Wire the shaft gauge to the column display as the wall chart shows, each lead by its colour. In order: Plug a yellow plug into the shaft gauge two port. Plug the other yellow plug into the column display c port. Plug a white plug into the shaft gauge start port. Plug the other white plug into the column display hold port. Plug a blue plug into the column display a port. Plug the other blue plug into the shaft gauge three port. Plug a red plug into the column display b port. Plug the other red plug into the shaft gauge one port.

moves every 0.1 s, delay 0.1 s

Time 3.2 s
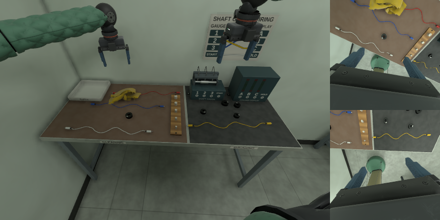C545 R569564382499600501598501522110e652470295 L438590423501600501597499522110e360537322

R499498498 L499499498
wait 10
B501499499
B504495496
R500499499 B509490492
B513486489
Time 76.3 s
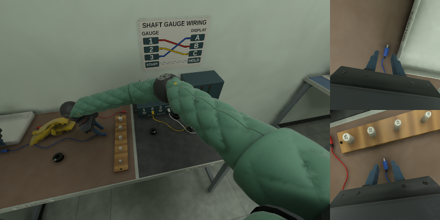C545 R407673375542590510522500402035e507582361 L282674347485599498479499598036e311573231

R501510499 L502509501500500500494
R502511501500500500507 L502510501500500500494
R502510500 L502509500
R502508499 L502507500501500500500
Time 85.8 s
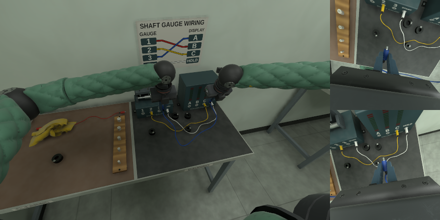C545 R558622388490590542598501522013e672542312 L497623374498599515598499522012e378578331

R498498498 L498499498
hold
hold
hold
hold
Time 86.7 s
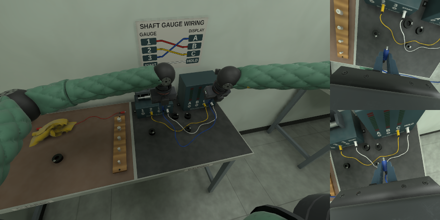C545 R557625390489590542597501522012e671542314 L497626375498599515598499522012e378579331

R493524512 L498524516
R492525515 L499524518500500500500
R493526516 L499526517
R493526516 L498526517
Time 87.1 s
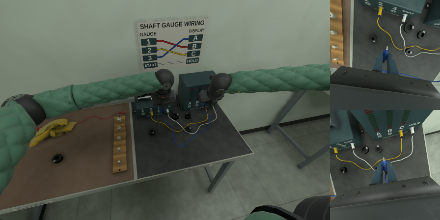C545 R555635395489590542597501522012e666544321 L497636382498599514598499522012e380584330

R493526516501500499500e480504525 L496526517e508511501
R491525517 L495526518
R491524517 L495525519
R492526517 L496527520
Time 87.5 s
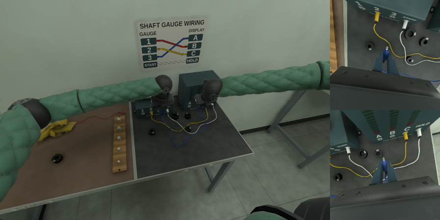C545 R552648404490590542597500522012e659545329 L495650391498599514598499522012e382588330

R493525518 L497526520
R492526519 L497526520e515510503
R492525521 L496525521
R492524522 L495524521
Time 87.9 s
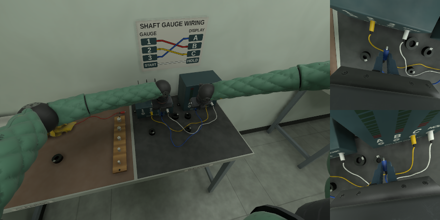C545 R549659411490590542597500522012e652550337 L494661399498599514598499522012e386593330

R492523519e476511521 L495523518
R494519516 L495520515
R496513510 L496514511
R497508505 L497508507
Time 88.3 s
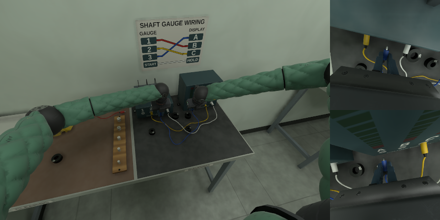C545 R546669420490590542597500522012e644553344 L493671407498599514598499522012e390597330

R498503501 L499503503
Le509499503
R500498499
hold
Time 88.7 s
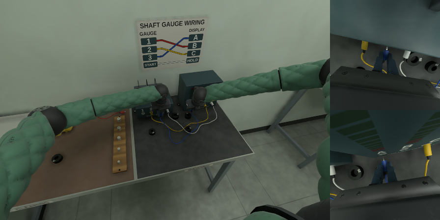C545 R545672422490590543597500522012e642555345 L492674410498599515598499522012e391598330

hold
hold
hold
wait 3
R500497500 L499498500
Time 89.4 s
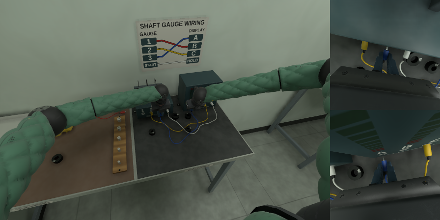C545 R546672422490590542597500522012e642555346 L492674410498599515598499522012e391598330

R500497501 L498497501
R500497502 L498497502
R500497501 L498497502
R500497500 L499497501
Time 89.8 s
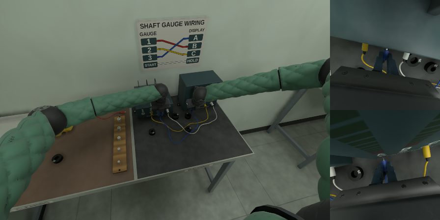C545 R546672423490590542597500522012e642555346 L492674411498599515598499522012e391598330

hold
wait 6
R498498499 L499499499
R498499500 L499499500
hold
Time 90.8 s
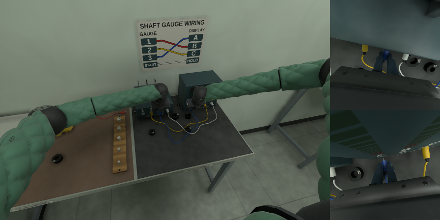C545 R546672423490590542597500522012e642555346 L492673411498599515598499522012e391597330

hold
hold
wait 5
R498498499 L499498500
R498498500 L499498501
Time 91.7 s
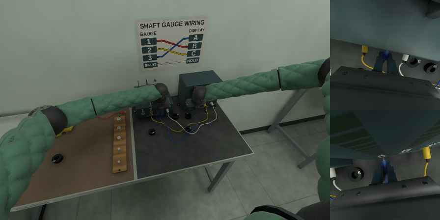C545 R546672424490590542597500522012e642555346 L491674412498599515598499522012e392598330

R499498502 L499499501
R499497502 L498498502500500500500
R499497503 L498499503
R498497504 L498499504
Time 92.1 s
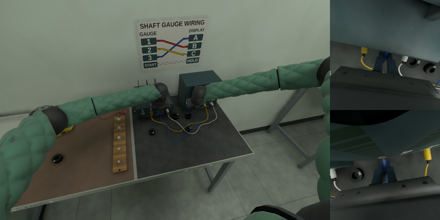C545 R545672424490590542597500523012e641555347 L491674413498599514598499522012e392598331

R498498504 L498499504
R498498505 L498499505
R498498505 L498499506
R498499506 L498499506
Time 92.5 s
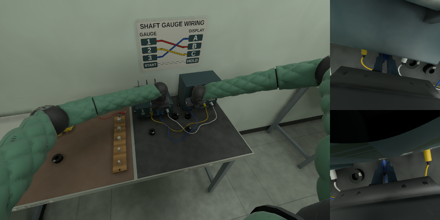C545 R545672426490590542597500522012e640555348 L491674414498599514598499522012e393598332

hold
L499499503
hold
hold
hold
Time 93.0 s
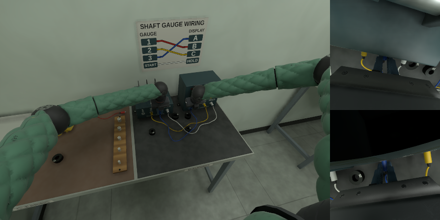C545 R545672427490590542597500522012e639555349 L491674415498599513598499522012e394598332

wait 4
R499499500 L499499502
R499499499501500500515 L499499501501500500516
hold
hold
L499499500
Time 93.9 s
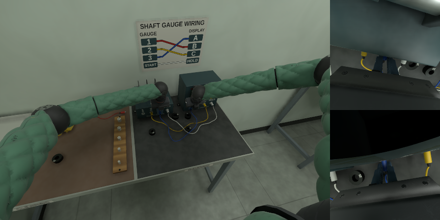C545 R545672427490590542598500522012e640555348 L491674415497599514598499522019e394598332

hold
hold
hold
hold
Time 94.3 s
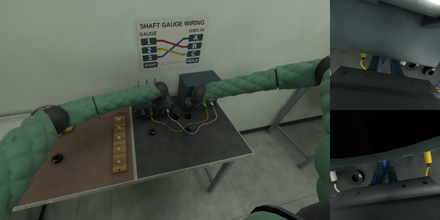C545 R545672426490590542597500522025e640555347 L491674415498599514598499522028e393598331

R500498498
hold
hold
hold
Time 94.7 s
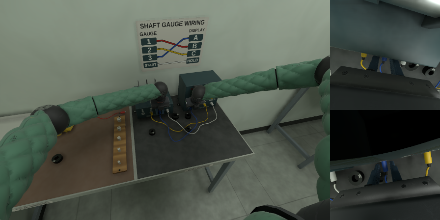C545 R545672426490590543597500522027e640555347 L491674415498599514598499522028e393597331

hold
R500492496500500500504 L499492498
R500485492500500501503 L500485496501501500505
R502477487 L500476493
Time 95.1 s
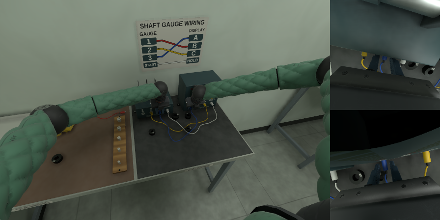C545 R545671426490590543597500522027e641554347 L491673414498599514598499522028e393597331

R503472483500501500500 L499471489500500499504e497489503
R501472479499502500500 L496467480500499499500
R498474477499503500500 L493469471500498500500
R496475476500504500500e503492497 L490472465500498500500e494498499
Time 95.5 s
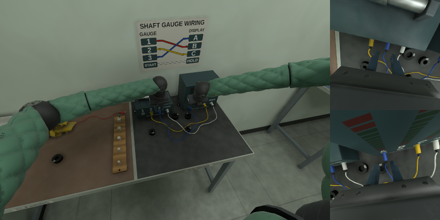C545 R546660418490590542598501520030e646550342 L490660408498599515598498522032e387592331

R494477477500504500503 L488477462499498500503e480495492
R492480479500505500500 L484481461500497500500
R490484480500505499500 L481483462500496500500
R488486482500506499500 L478485463499496500500
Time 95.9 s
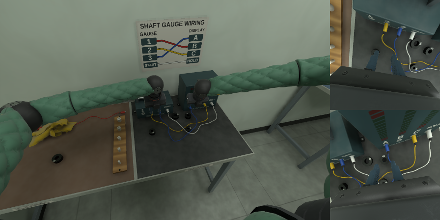C545 R544651410492590543599502514033e650547339 L485651394498599516597498525035e376589326

R486488483500507500500 L474487464499496500500
R481491484500508500500 L468491470499496500500e471497482
R476494485500509500500e477499520 L462494474499495500500
R471496487500510500500 L461497477499494500500
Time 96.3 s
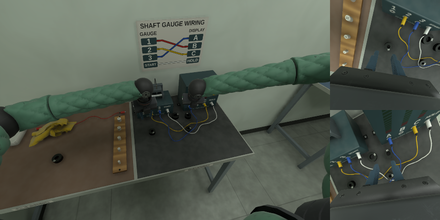C545 R536646402498590544600501502033e647546342 L472645379497599515595498532035e362587318

R466496487500512500500 L460499477500494500500
R463498486499513500500 L459501477500494500500
R462497488500513500500e456503529 L457498479500494500500
R460496489500514500500 L457497478499494500500
